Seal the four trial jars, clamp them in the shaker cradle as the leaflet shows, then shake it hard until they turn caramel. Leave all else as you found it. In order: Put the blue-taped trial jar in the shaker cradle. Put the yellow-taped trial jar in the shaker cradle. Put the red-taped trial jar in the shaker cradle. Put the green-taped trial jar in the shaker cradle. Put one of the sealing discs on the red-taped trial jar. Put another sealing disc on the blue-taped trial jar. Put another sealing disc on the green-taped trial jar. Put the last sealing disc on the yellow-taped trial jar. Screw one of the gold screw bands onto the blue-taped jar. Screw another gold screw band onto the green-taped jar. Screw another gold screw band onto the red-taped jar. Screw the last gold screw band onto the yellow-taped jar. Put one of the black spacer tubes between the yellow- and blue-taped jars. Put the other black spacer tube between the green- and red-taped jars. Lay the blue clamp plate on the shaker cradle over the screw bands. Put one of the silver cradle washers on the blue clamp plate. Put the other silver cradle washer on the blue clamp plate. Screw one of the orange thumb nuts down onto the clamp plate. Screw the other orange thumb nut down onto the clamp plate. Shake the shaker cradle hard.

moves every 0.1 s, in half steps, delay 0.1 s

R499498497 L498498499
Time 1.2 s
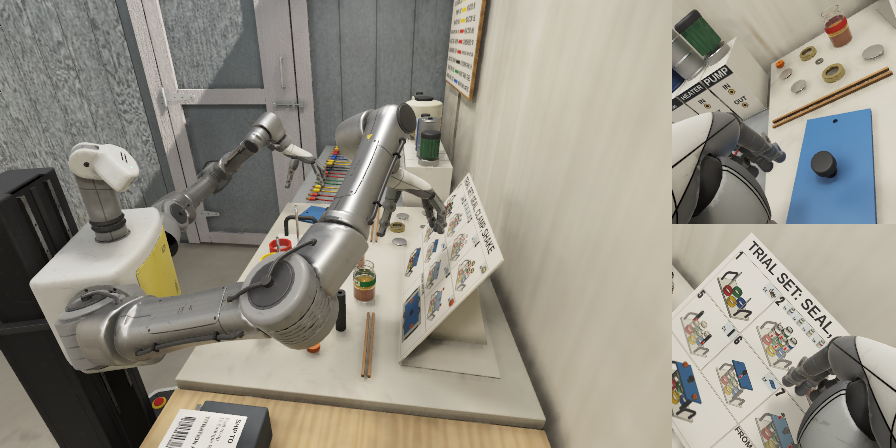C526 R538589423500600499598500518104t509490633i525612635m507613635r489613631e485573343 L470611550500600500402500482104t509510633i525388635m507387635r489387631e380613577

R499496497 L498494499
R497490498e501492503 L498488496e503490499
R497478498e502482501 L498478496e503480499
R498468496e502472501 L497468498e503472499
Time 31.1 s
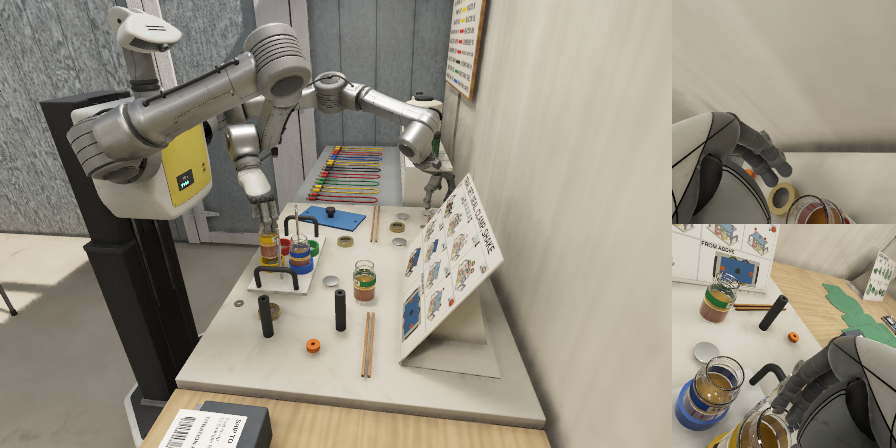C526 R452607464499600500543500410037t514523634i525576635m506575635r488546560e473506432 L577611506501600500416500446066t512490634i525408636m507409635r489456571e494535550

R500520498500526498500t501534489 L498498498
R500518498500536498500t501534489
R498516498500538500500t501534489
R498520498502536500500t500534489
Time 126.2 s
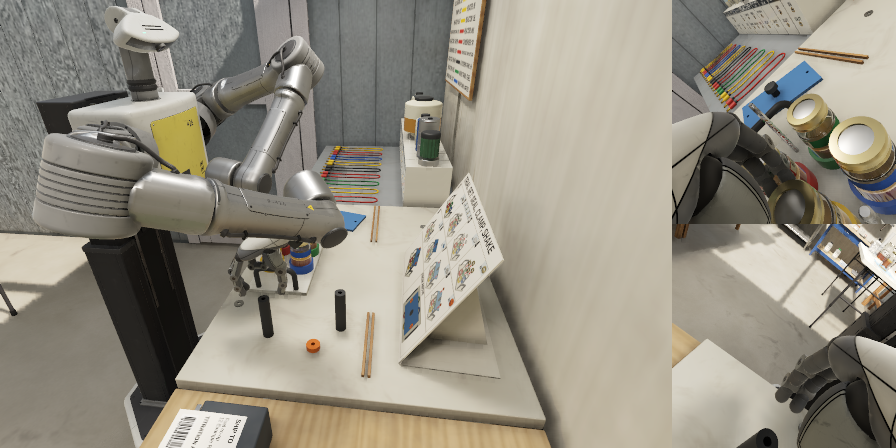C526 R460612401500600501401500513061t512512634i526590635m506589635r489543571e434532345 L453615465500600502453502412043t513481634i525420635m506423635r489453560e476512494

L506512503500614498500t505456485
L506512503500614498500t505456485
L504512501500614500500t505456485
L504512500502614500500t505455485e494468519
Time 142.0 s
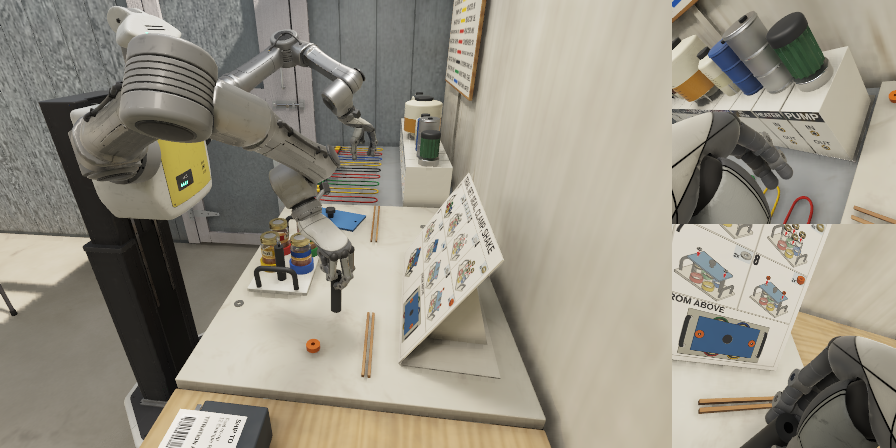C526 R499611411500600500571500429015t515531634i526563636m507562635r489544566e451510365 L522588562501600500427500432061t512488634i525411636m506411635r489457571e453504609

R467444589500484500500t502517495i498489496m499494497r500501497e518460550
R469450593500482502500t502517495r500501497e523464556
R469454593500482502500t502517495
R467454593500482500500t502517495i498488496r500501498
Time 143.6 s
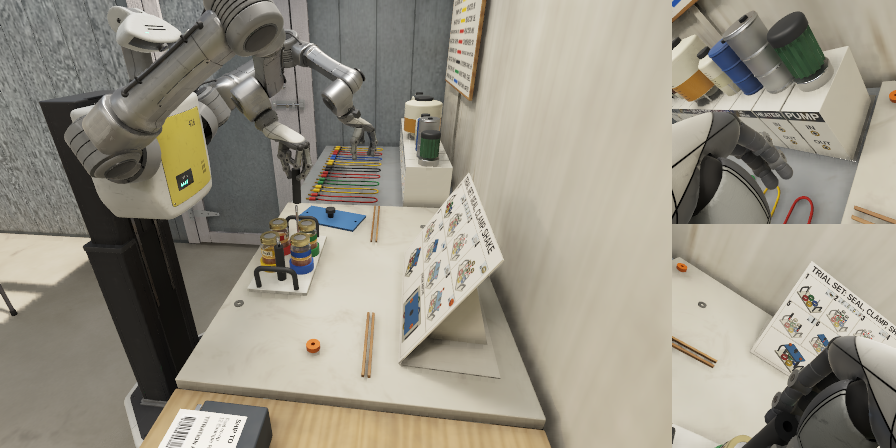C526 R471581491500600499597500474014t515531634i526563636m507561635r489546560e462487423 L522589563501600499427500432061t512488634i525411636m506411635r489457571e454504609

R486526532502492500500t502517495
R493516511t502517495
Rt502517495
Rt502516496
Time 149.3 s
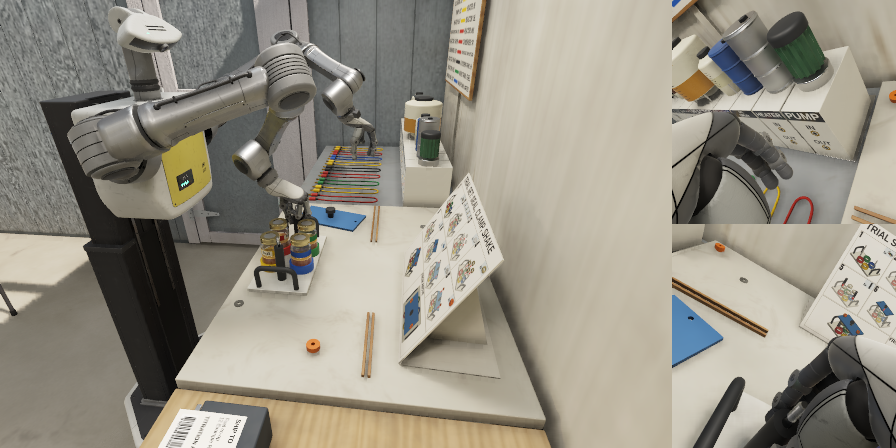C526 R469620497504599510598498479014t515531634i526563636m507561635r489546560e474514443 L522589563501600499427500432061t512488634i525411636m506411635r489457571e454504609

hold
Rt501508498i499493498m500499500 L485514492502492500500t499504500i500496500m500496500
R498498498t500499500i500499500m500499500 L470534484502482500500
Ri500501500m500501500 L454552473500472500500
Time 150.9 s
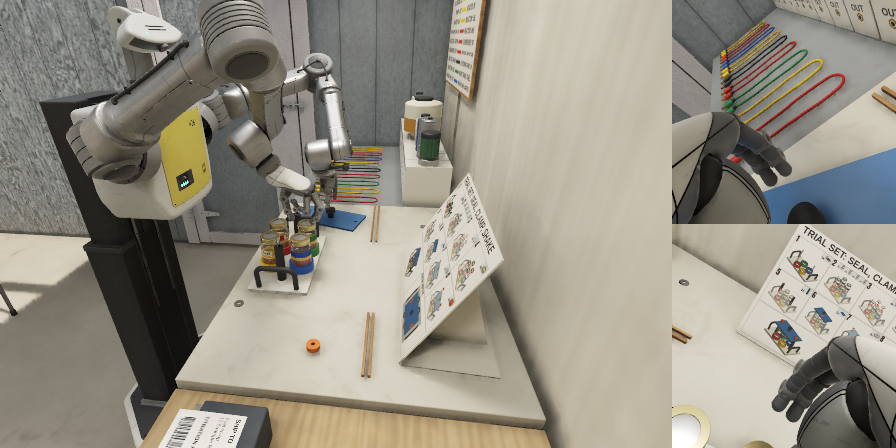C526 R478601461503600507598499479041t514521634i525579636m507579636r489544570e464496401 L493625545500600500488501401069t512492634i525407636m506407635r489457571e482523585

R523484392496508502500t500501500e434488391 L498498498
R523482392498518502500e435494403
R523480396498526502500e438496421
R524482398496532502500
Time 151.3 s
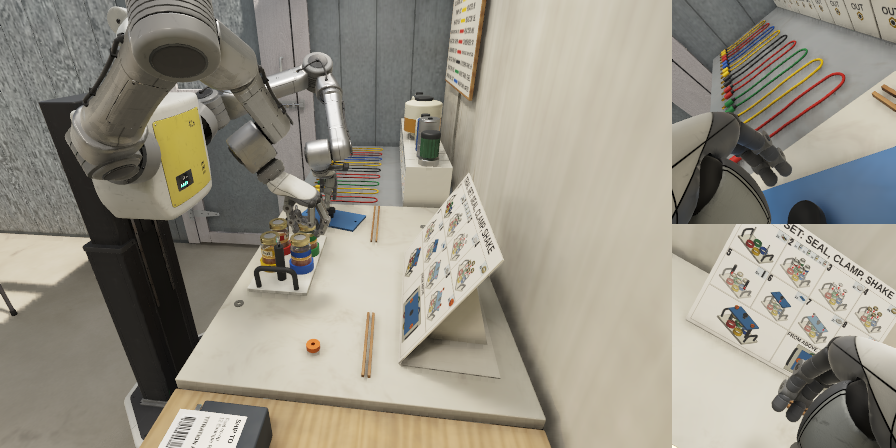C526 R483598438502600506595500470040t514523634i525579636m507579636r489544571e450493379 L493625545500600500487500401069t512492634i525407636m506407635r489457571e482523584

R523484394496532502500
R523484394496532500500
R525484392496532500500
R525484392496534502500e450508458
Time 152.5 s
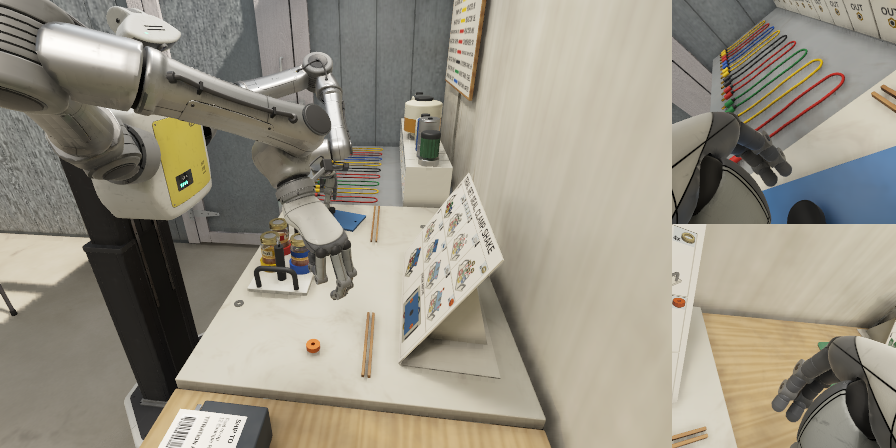C526 R498589374499600501557501418040t514523634i525579636m507579636r489544571e420498350 L493625545500600500487500401069t512492634i525407636m506407635r489457571e482523584

R501496490
hold
hold
hold
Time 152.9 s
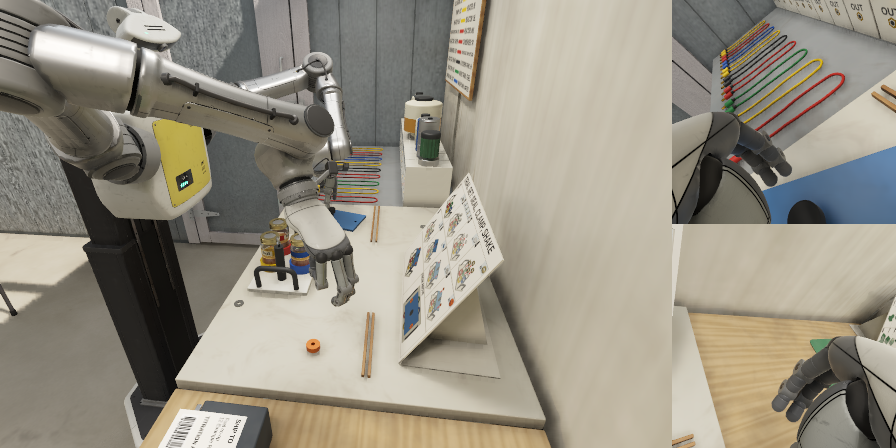C526 R498589371499600501554501416040t514523634i525579636m507579636r489544571e419499349 L493625545500600500487500401069t512492634i525407636m506407635r489457571e482523584

hold
R499498504 L498500502
L499500504
R499496504
hold
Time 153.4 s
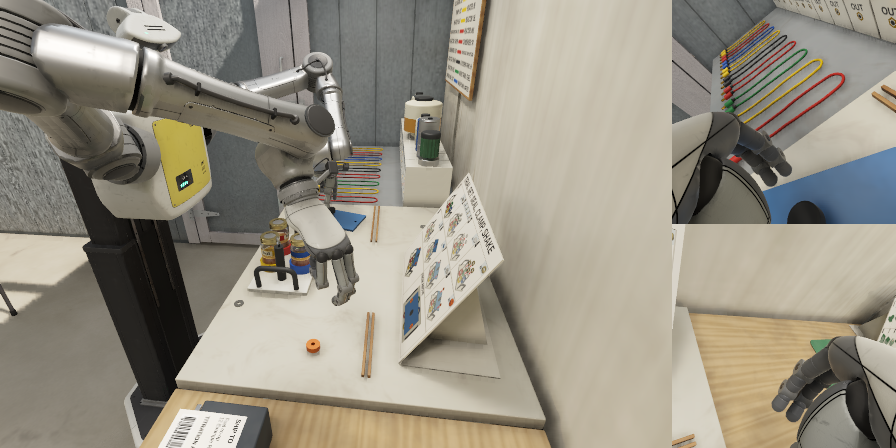C526 R498589372499600500554501416040t514523634i525579636m507579636r489544571e420498349 L493625545500600500487501401069t512492634i525407636m506407635r489457571e482523584

hold
hold
L498512498t501497500i500501500m500503500
L496526497t501494500i500505500m500507500
L496534497t502490500i500508499m500510500
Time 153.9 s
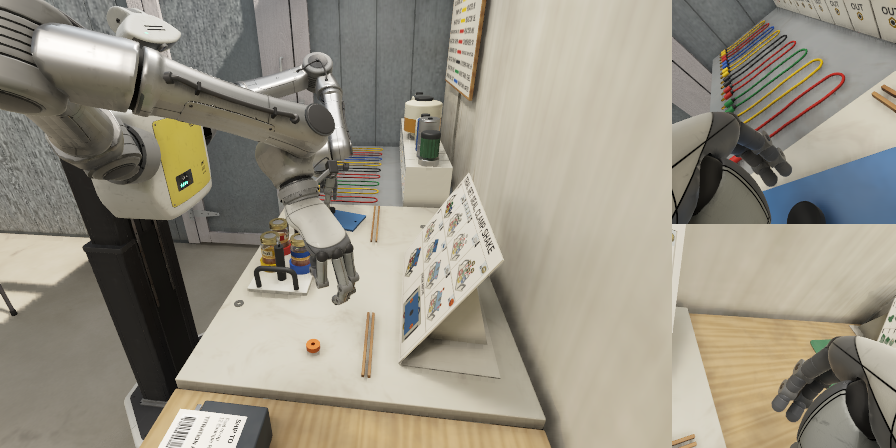C526 R498589372499600500554501416040t514523634i525579636m507579636r489544571e420498349 L493626545500600500487500401068t512491634i525407636m506407635r489457571e482523584

L496530499t502489500i500510499m500511500
L498522500t502490500i500510500m500511500
L498514500t502490500i500510500m500511500
Lt502491500i500511500m500511500
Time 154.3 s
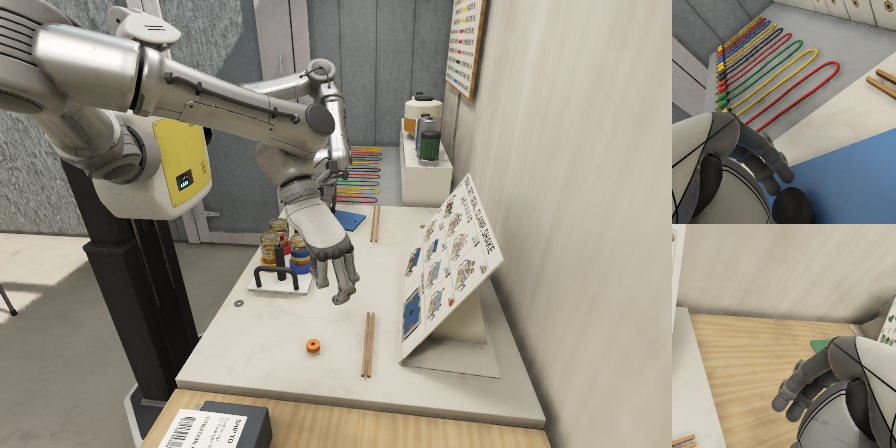C526 R498589372499600500554501416040t514523634i525579636m507579636r489544571e420498349 L492632544500600501487501401044t514479634i525418635m506420635r489457571e485528582

Lt502491500i500511500m500510500
Lt500499500i500502500m500501500
Lt501490497i500502499m500504497r500500498
Lt502478493i499507497m500508495r500500497
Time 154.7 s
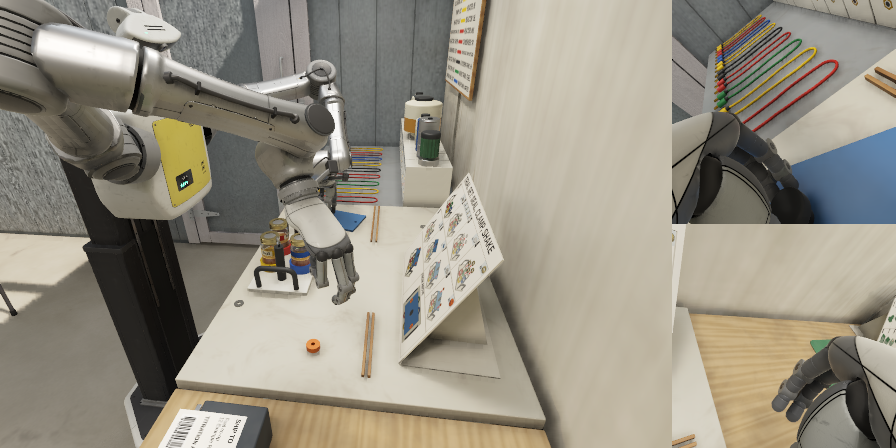C526 R498589372499600500554501416040t514523634i525579636m507579636r489544571e420498349 L492633544500600501487501401030t515474635i525427636m506428636r489457571e485529582

L498496500t502479494m500509496r500500497
L496472500t502479494i499511497m500512496r500500497
L494444499500502498500t501480494r500500497
L491418491500506498500t502479494i498512497m500513496r500500497
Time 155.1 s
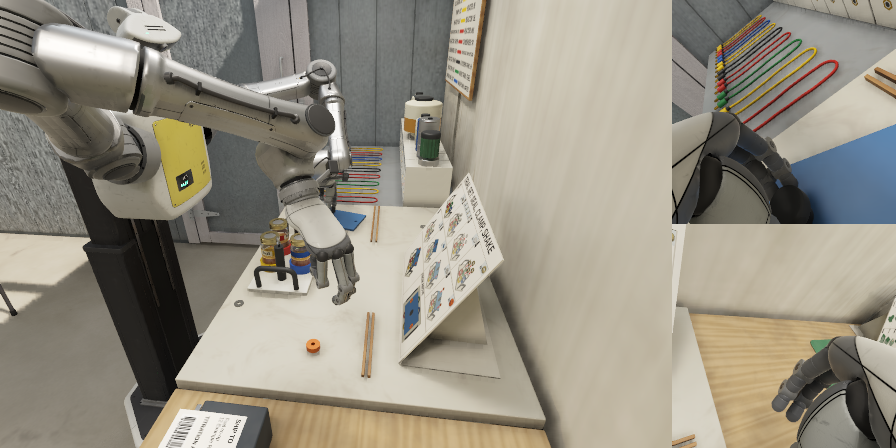C526 R499589372499600500554501416040t514523634i525579636m507579636r489544571e419498349 L492632544500600500487500401028t515471634i526426635m507428635r489457568e484528582

L488402481500512500500t502478494r500500497
R496498500 L483400464500520502500t502475492i498512497m499513495r500499497e484432486
L479406448500526500500t503472490i498514496m499514494r500499497
L476418437500530500500t503470490m499515494r500499497
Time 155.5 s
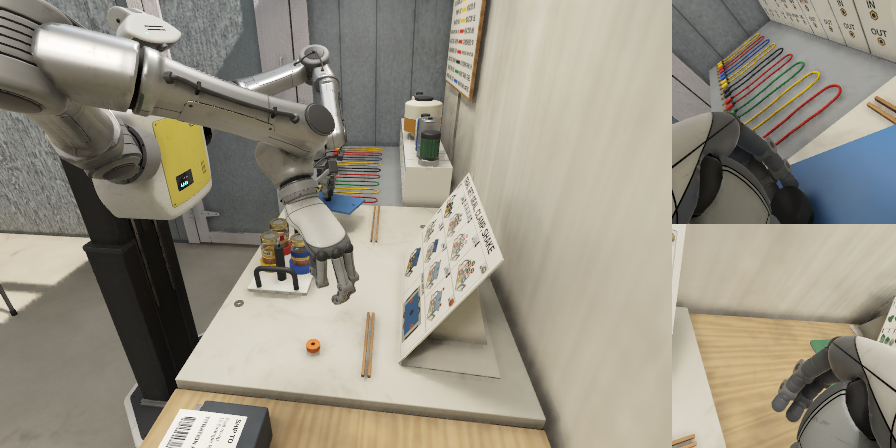C526 R498589372499600500554501416040t514523634i525579636m507579636r489544571e419498349 L490613540501600500479500402027t515471634i526427635m507429635r489456564e480515583

L475430433502534500500t503471490r500499498
L473446431500536500500t503471490
L473458429500538502500t503471490r500498499
L473466429500538502500t503471490i498515496
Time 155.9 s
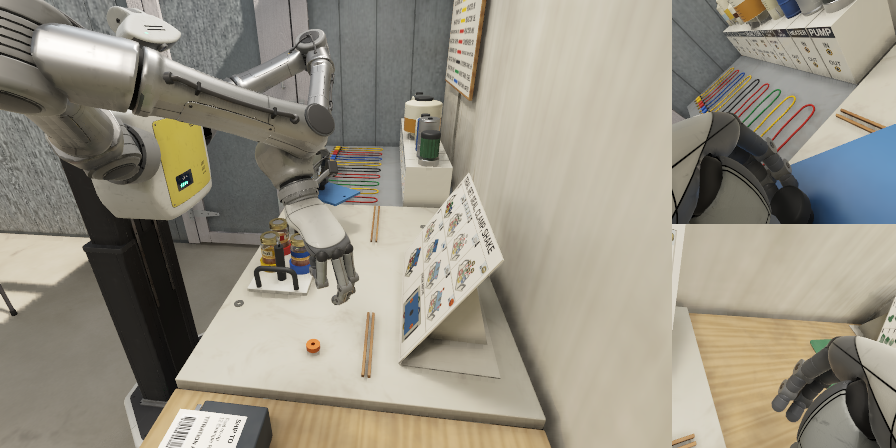C526 R498589372499600500554501416040t514523634i525579636m507579636r489544571e420498349 L485598526501600500456501410027t515471634i525427635m506429635r489455561e480505574

L473470429500536500500t503471490e506472437
L471472429498536500500t502471490e502474437
L469476429498536500500t502471489e502478439
L469480429498536500500t502471489e502484439
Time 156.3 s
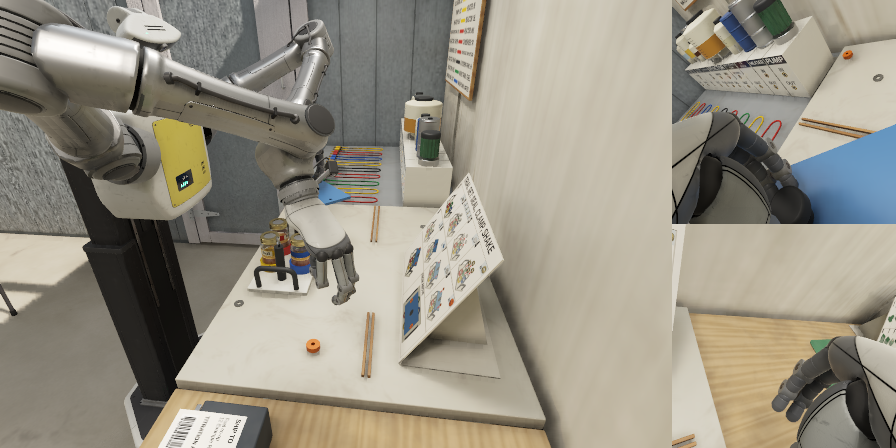C526 R498589372499600500554501416040t514523634i525579636m507579636r489544571e420498349 L480592510501600501434501425027t515471634i525427635m506429635r489453560e482499560

L469484429498538500500t502471489e498486436
L467486432498538500500t502471490
L467486434498536500500t502471490
L469488433498536500500t502471490
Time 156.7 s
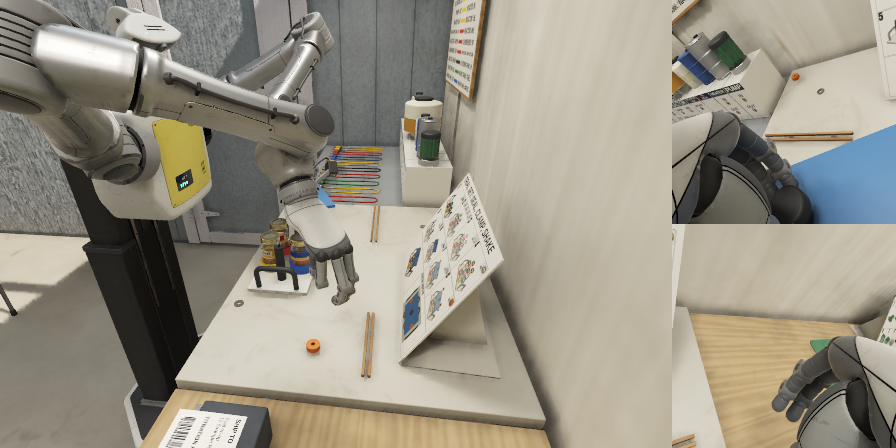C526 R498589372499600500554501416040t514523634i525579636m507579636r489544571e420498349 L473589495501600500416501446027t515471634i526427635m506429635r489453560e482495546

L470496435500536500500t502471490
L472506435500536500500t502471490
L474518437498536500500t502471490
L480530454498526500500t502471490i498515495
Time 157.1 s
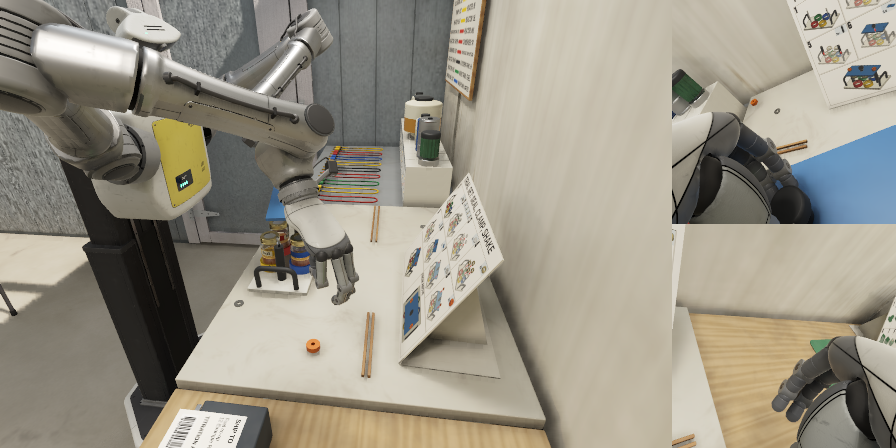C526 R498589372499600500554501416040t514523634i525579636m507579636r489544571e420498349 L467589480501600501405501469027t515471634i526427635m506429635r489453560e481495533

L487538473498516500500t502471490
L495526491t502471490
L498508500498502500500t502471490
Lt502471490
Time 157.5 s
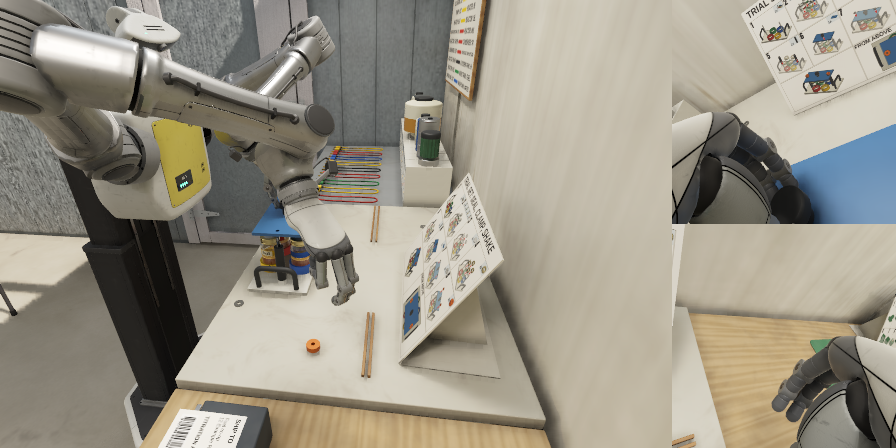C526 R498589372499600500554501416040t514523634i525579636m507579636r489544571e420498350 L465596473501600500402501483027t515471634i526427635m506429635r489453560e483500525

Lt502471490
Lt502471490
Lt501471490
L498500502500502500500t501471490
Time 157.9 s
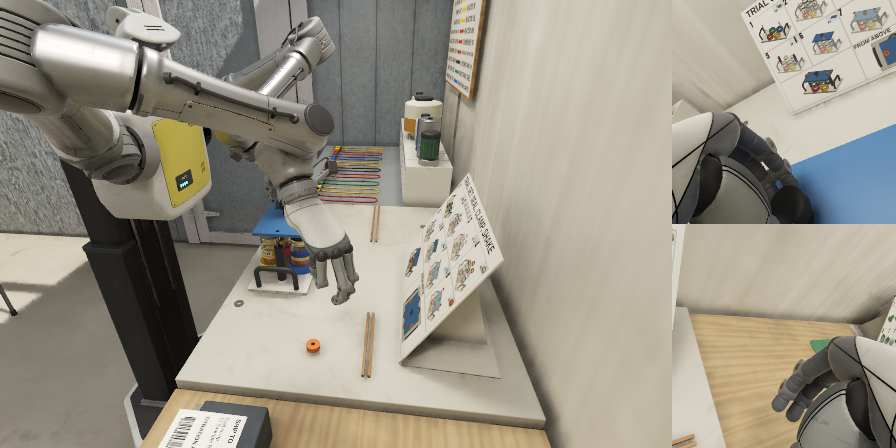C526 R498589372499600500554501416040t514523634i525579636m507579636r489544571e420498350 L465596473501600500401501483027t515471634i526427635m506429635r489453560e483500525

L497506504500504498500t501471490
L497506504500504498500t501471490
L496502502t501471490
Lt501471490
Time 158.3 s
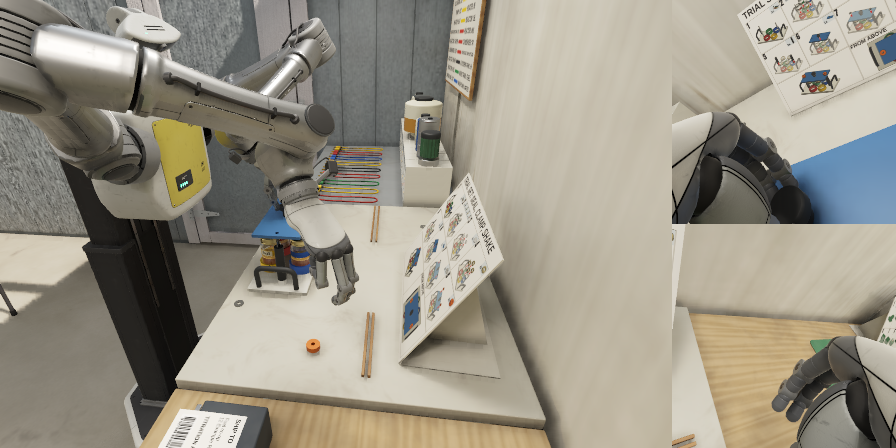C526 R498589372499600500554501416040t514523634i525579636m507579636r489544571e420498349 L465597473501600500401501485027t515471634i526427635m506429635r489453560e483500525

Lt501471490
Lt501471490
L498500502t501471490
L499504504498502498500t501471490
L499510504t501471490
L498510502t501471490
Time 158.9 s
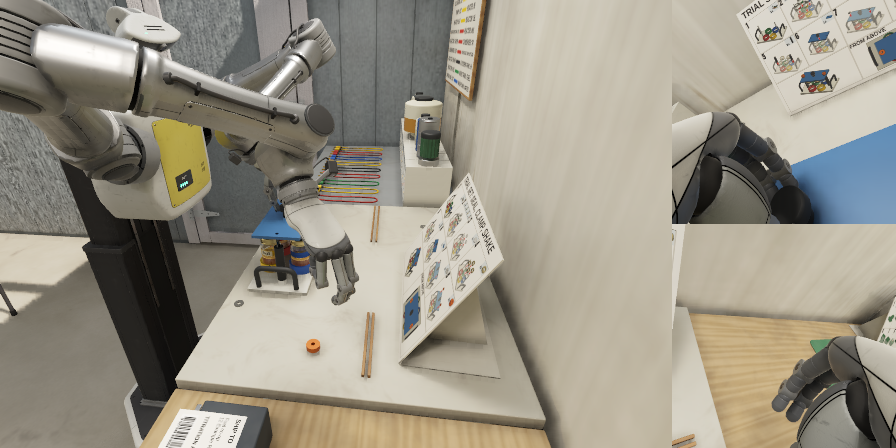C526 R498589372499600500554501416040t514523634i525579636m507579636r489544571e420498349 L464598473502600499401502485027t515471634i526427635m506429635r489453560e483501525

L498508502t501471490
Lt501471490
Lt501471490m501514494
Lt501471490
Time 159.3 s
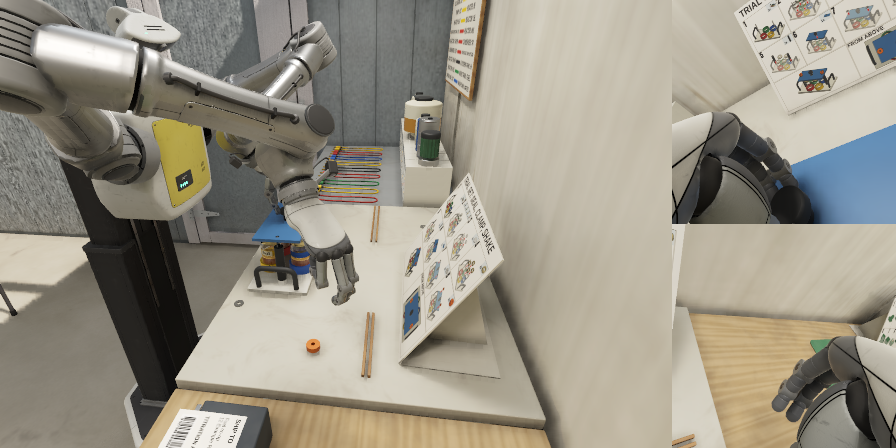C526 R498589372499600500554501416040t514523634i525579636m507579636r489544571e420498349 L465600473502600499401502486027t515471634i526427635m506429635r489453560e484502524

Lt501471490
Lt501471489
L498500502t501471489
L498510502t501471490
L498520502t501471490e502512488
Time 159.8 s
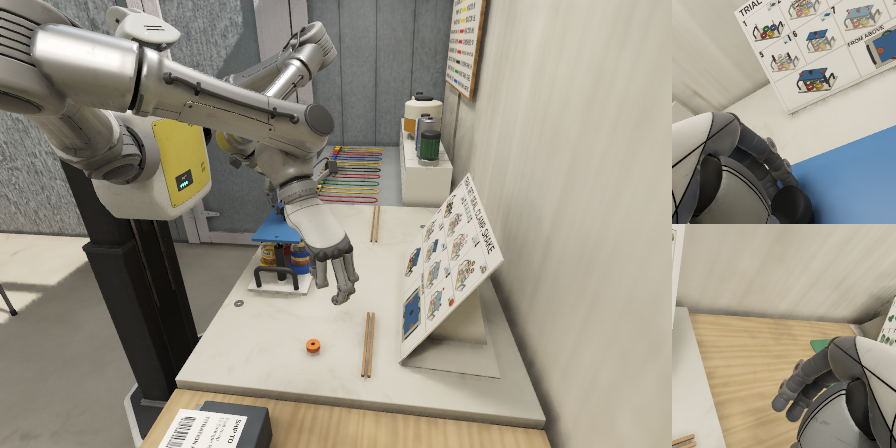C526 R498589372499600500554501416040t514523634i525579636m507579636r489544571e420498349 L465600473502600499401502486027t515471634i526427635m507429635r489453560e484503524

L498520502t501471490
L498514502t501471490
Lt501471490
L498502502t501471490
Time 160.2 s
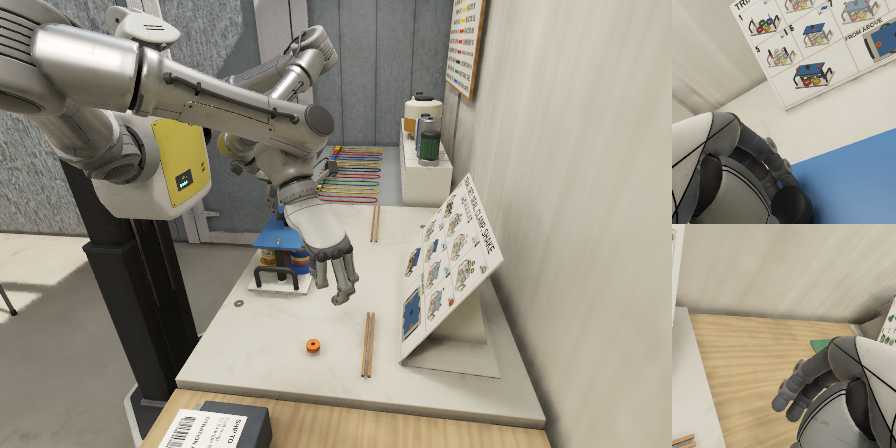C526 R498589372499600500554501416040t514523634i525579636m507579636r489544571e420498350 L465604473502600499401502486027t515471634i526427635m507429635r489453560e485505521

Lt501471490m499514495
Lt501471490
Lt501471490
L496500502t501471490
L494498503500500500500t501471490
L498498500500498500500t501471490
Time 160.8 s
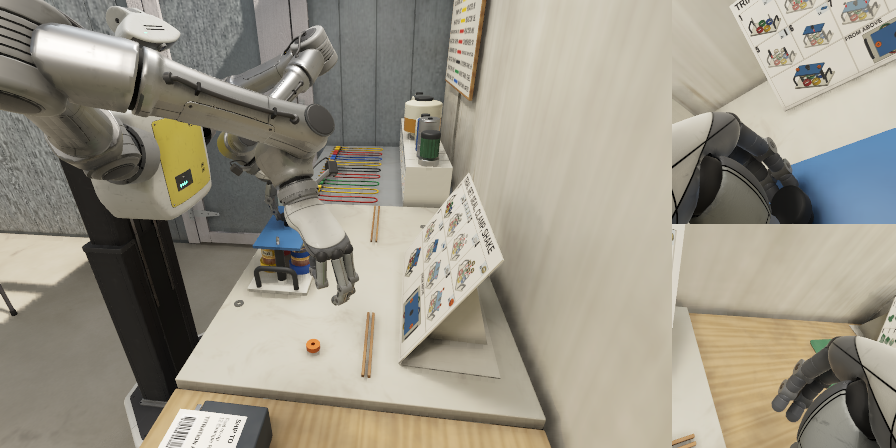C526 R498589372499600500554501416040t514523634i525579636m507579636r489544571e420498350 L464604473502600499401502486027t515471634i526427635m507429635r489453560e485505521

L502498500500496500500t501471490
L502496502500498500500t501471490
L501496506500502500500t501471490
L497498506500506500500t501471490
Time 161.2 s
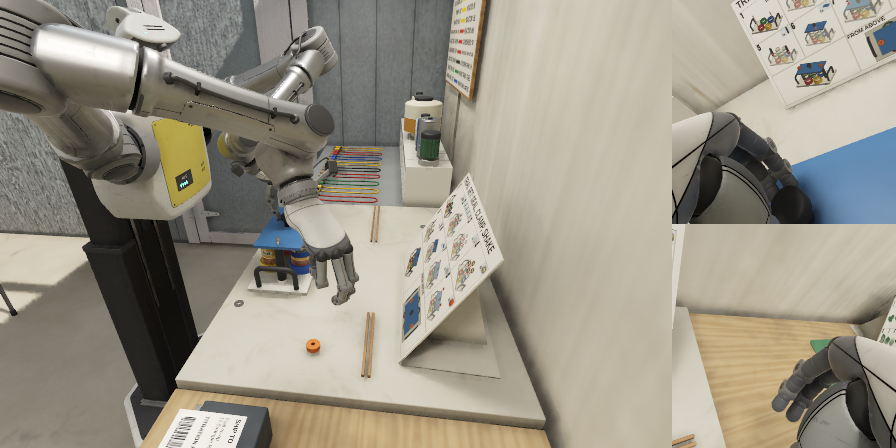C526 R498589372499600500554501416040t514523634i525579636m507579636r489544571e420498350 L465604473502600499401502485027t515471634i526427635m507429635r489453560e485505521

L495500507500506500500t501471489
L492500503500502498500t501471490
L494498499500498498500t501471490
L496498499t501471490
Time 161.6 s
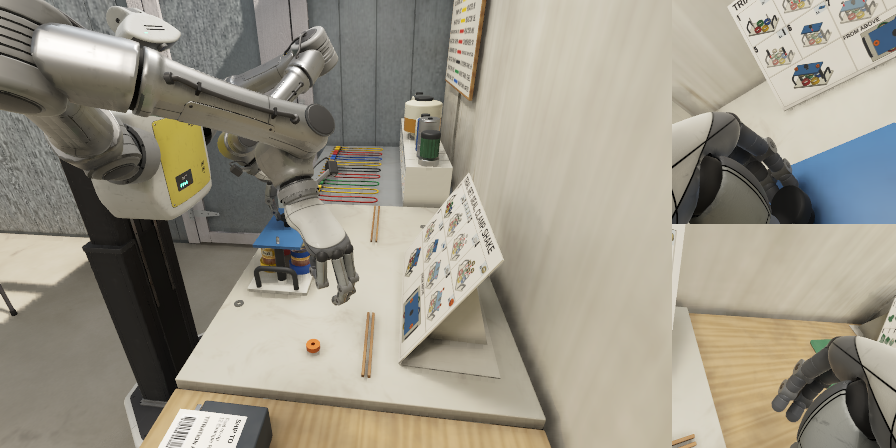C526 R498589372499600500554501416040t514523634i525579636m507579636r489544571e420498350 L464605474502600500401502487027t515471634i526427635m506429635r489453560e485505521

L500498500t501471490
Lt501471490
Lt501471490
Lt501471490
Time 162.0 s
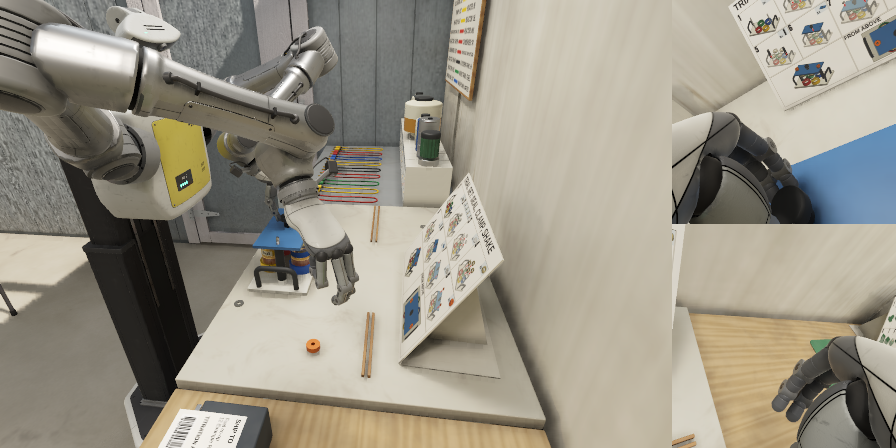C526 R498589372499600500554501416040t514523634i525579636m507579636r489544571e420498350 L465605473502600500401502486027t515471634i526427635m506429635r489453560e485506520

Lt501471490i497515495
Lt501471490
Rt500497501i500505501m499495497 Lt501471490
Rt497487502i497516502m498481486 Lt501471490
Rt496476500i495526500m499471467 L498496502500498500500t501471490
Rt496472498i495527498m500474457 Lt501471490
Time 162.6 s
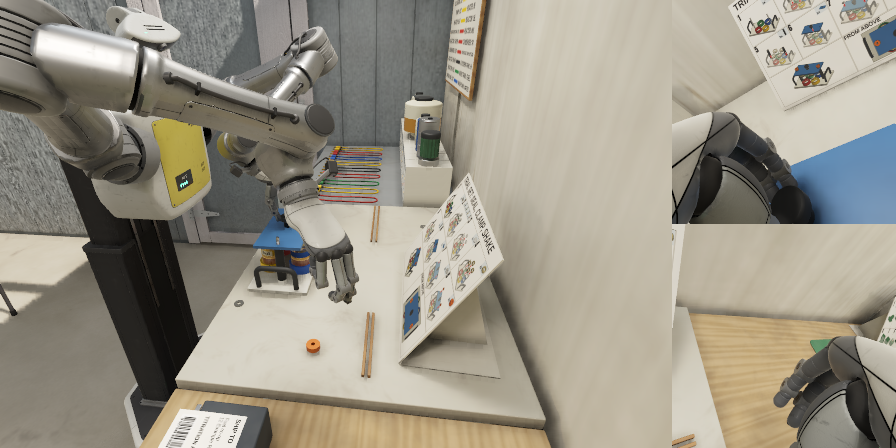C526 R498589372499600500554501416047t513515636i524590638m505566627r489544571e420498350 L465605473502600500401502486027t515471634i525427635m506429635r489453560e485506520

Rt497479497i494518497m501487464 Lt501471490m500514494
Lt501471490
Rm501499492 Lt501471490
Rm501501495 Lt501471490
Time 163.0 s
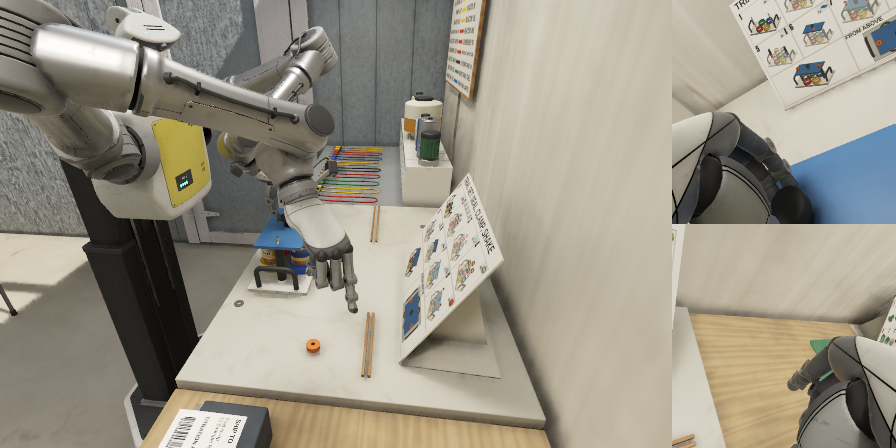C526 R498589372499600500554501416072t509490633i517612635m506546585r489544571e420498350 L465605473502600500401502485027t515471634i525427635m507429635r489453560e485506520

R495500505500504500500t500502501i499498501 L496498502t500478493i499512497m500511496
R480510517500520500500t501506501i499495501m500501498 Lt500492498i500504499m500504499
R464522533498538500500t501509501i499491501 L498496502t500501500i500499500m500499500
R448538551498558500500t502510500i500490500e572496543
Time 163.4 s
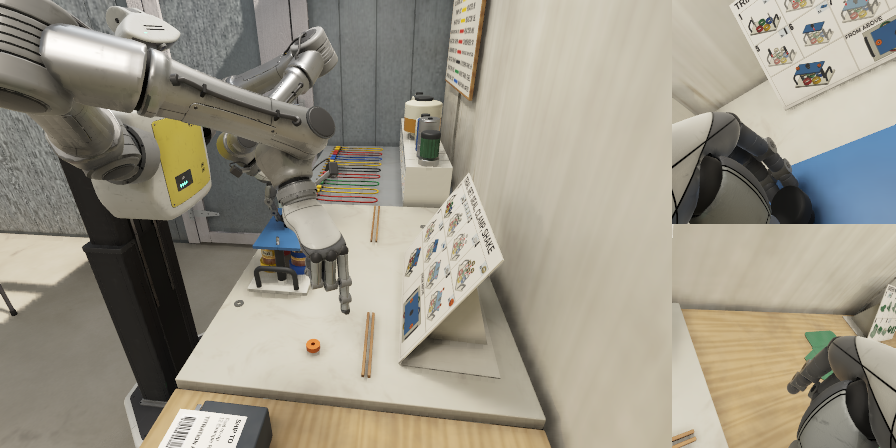C526 R496590374500600501546501411068t509493634i516607636m507547581r489544571e421498350 L464605473502600500401502485028t515472634i526427635m507429636r489453560e485506520

R436552565500574500500t501507500i500490499e589506553 L500492504i499499500m500499500
R428558569500582500500i500491497e594520555 L503472508t500500499
R428556569500586502500t500502499i500491494e589532549 L513452510t500502500i500497500m500497500
R424554568500586502500t501506499i500490491e578542543 L543452523t499507500i500493500m500493500r500501503
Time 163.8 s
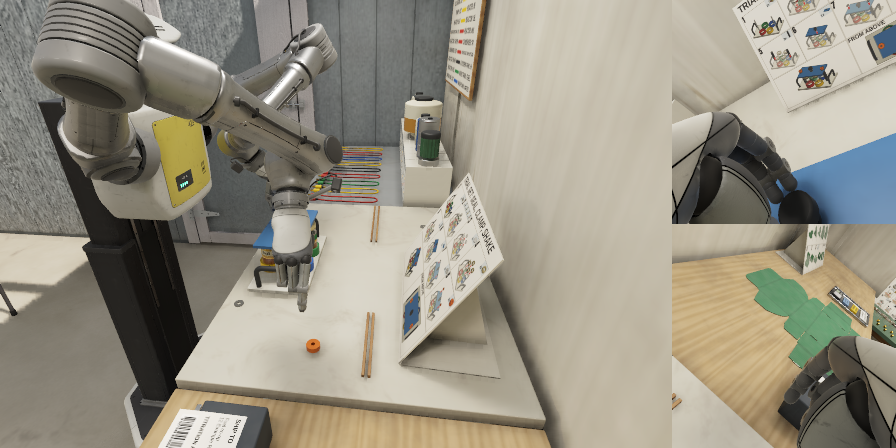C526 R483601386501600500495500400052t511502634i516593634m507547581r489544571e436499359 L465601474502600500401502485031t515473634i525425635m507427636r489453560e484504522

R420554569500586502500t502509496i501490490e562546528 L573468535t498509500i500490500m500490499r500501506
R422556568500586504500t502511493i500496495e553552524 L594490545t499507500i500492500m500492500r500501506
R426556568502586504500t502510490i500496497 L601510548i500497500r500501506
R426556568502586502500t502510492 L601524550500500500500r500502505
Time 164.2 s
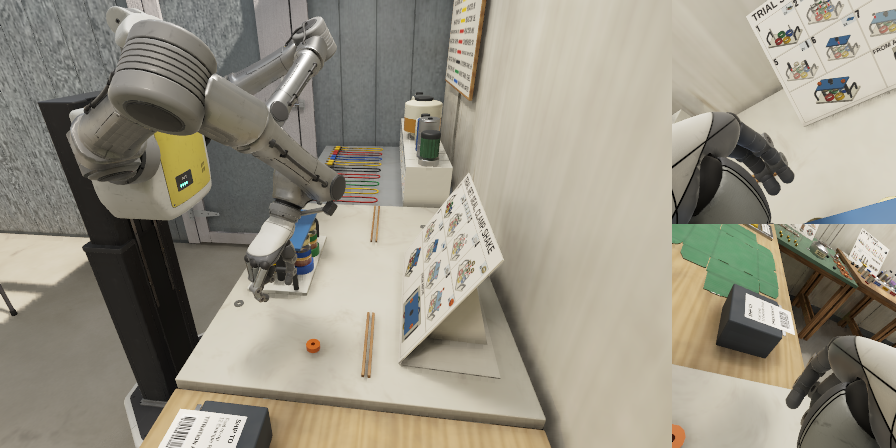C526 R467613399501600499438500421036t513513629i516583624m507547581r489544571e450507366 L481596481502600500401502485049t513481634i525415635m507417635r489455566e484499541

R424556568502586502500t500505499 L599530548r500502504
R422556570502586502500t500503503i501494499m500500498r500500498e515558490 L597534548
R422556570502584502500t500498500i500499501m500500499r500500501e506556481 L593538547
R424556570504584500500t501501496r500500501e497556474 L595540549498494500500
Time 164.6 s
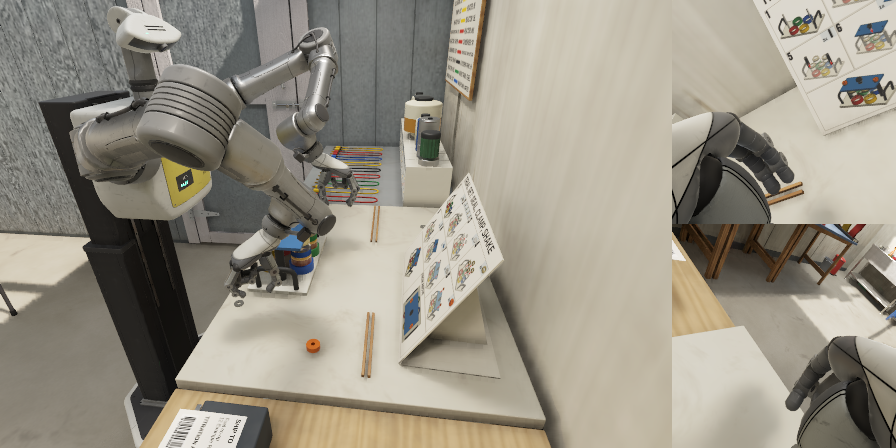C526 R451625414500600499404500471027t514519626i517578623m507547580r489544570e455519366 L502603491501600500401501486050t513482634i525416635m507417636r489457571e485505558

R430552565504582500500t501502496i500502501m500500501r500500501e488556467 L597542550498486500500
R444540551504566500500t500499500i500500499e486544471 L597542548500482498500
R456528538504548501500t500503500i501495498m500500499r500500498e487536477 L597544548500482498500
R474512521504526501500t500501500i500501500m500500501r500499500e490518483 L597542546500482498500
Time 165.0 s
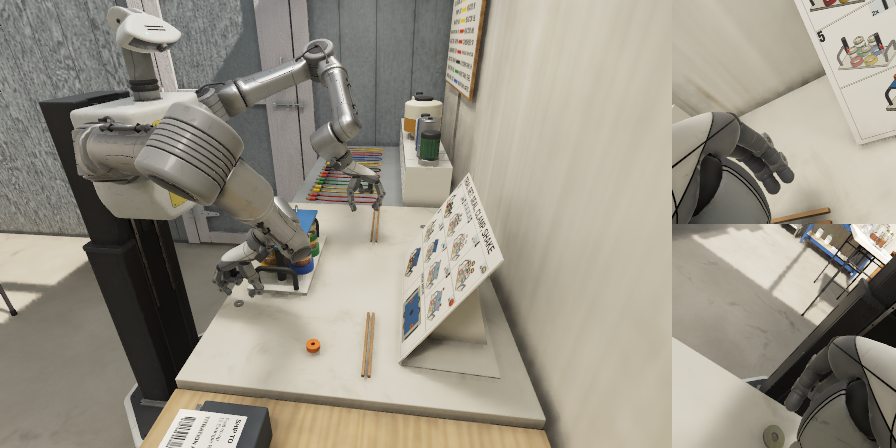C526 R439635426500600499402501522027t515520623i517579623m507547580r489544571e454529362 L523612501500600500403500476050t513482634i525416635m507417636r489457571e486513567

Rr500500501 L597542548500482498500
R498500502502502500500m500500501r500500501 L596542544500482498500
L594546545500480498500
L590546545500480498500
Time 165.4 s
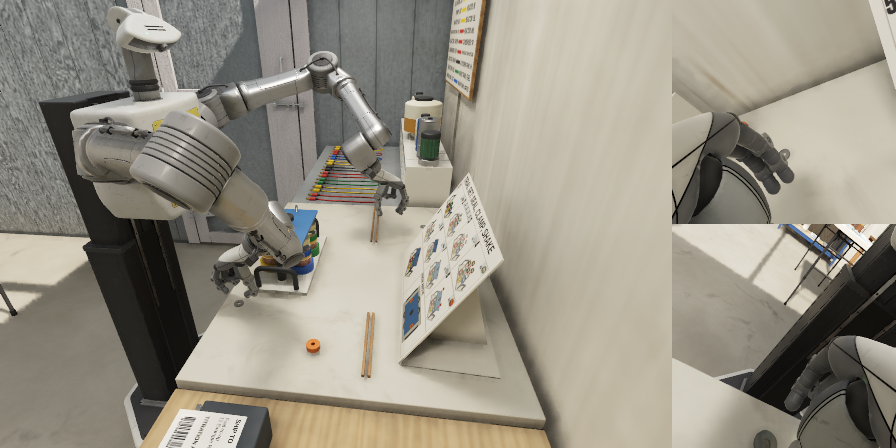C526 R437636427500600500404500529026t515521623i517580624m507547581r489543572e453531360 L541620510500600500406500466050t513482634i525416635m507417636r489457571e488521569

L589544547500482496500
L589542547500482496500
L586540544500482498500
L573534535500486498500
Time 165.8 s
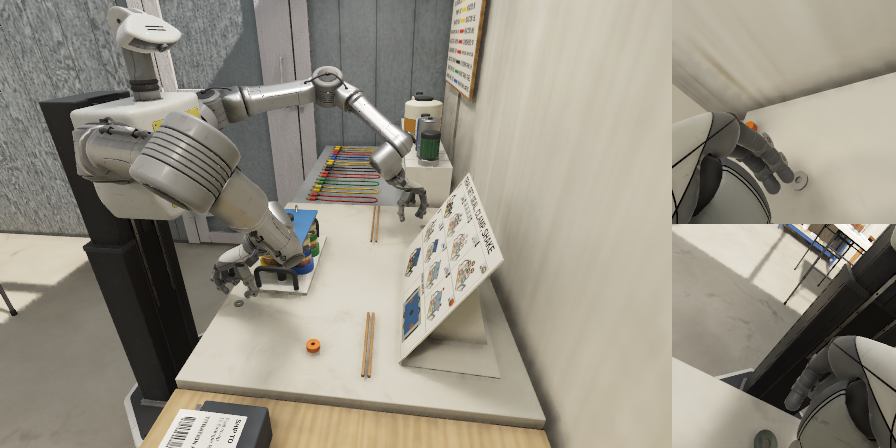C526 R437636427500600500404500530026t515521623i517580624m507547581r489543572e453531360 L562630521500600500412500452050t513482634i525416635m507417636r489457571e491532567

L553524524500490496500
L528512511500494496500
L508504501
hold
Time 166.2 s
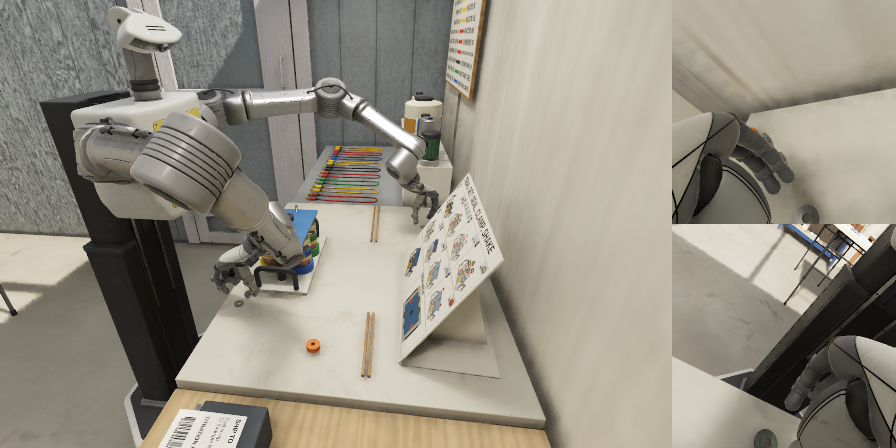C526 R437636427500600500404500530026t515521623i517580624m507547581r489543572e453531360 L572635526500600500416500446050t513482634i525416635m507417636r489457571e493541563

hold
hold
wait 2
R498500500 L496498499
hold
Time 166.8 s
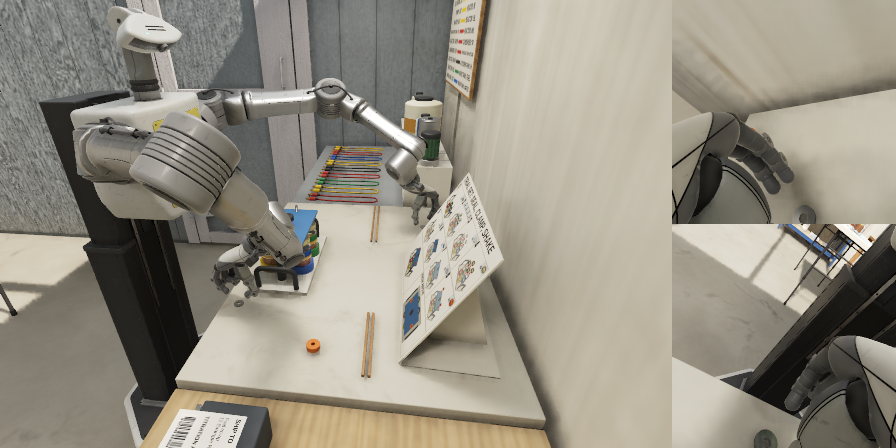C526 R437636427500600500404500530026t515521623i517580624m507547581r489543572e453531360 L572635525501600500416501446050t513482634i525416635m507417636r489457571e493541562

hold
L498498500
hold
R498504500t501504500i500496500
R498512500t501507498i501493498m500500499r500500499
R500520502t500501500i500499500r500500499
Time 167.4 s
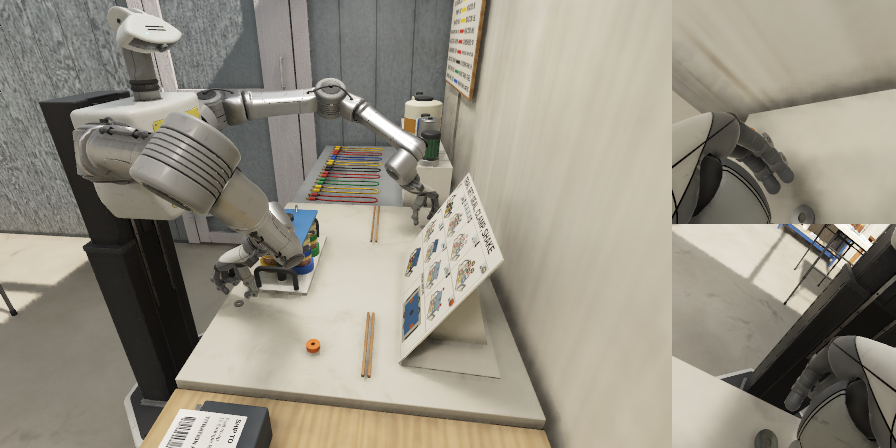C526 R437636427500600500404500530025t515522623i517579624m507547581r489543572e453531360 L572635525501600500416501446050t513482634i525416635m507417636r489457571e493541562

R500528502t500503499i500497499
R500528502t500499501i500501501r500500501
R498520500m500500501r500500501
R498510500
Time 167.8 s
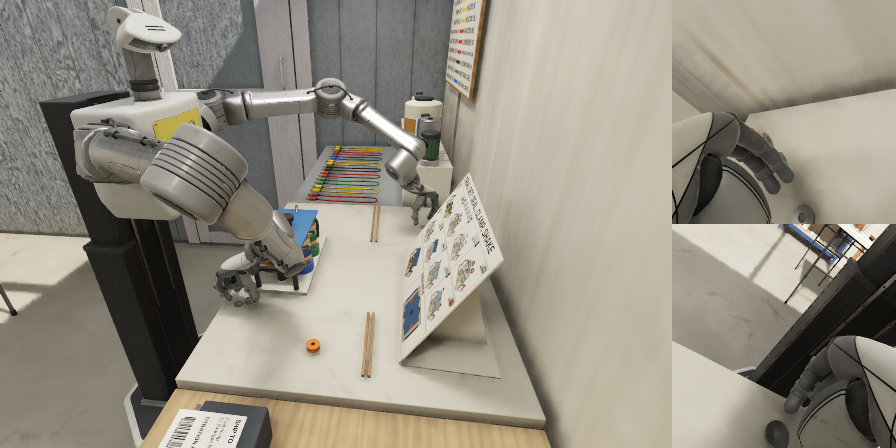C526 R437642427500600500404500529019t516526622i517575623m507547580r489543571e455536361 L572635525501600500416501446050t513482634i525416635m507417636r489457571e493541562

hold
hold
Ri499502501
hold
Rt501503500i500498501
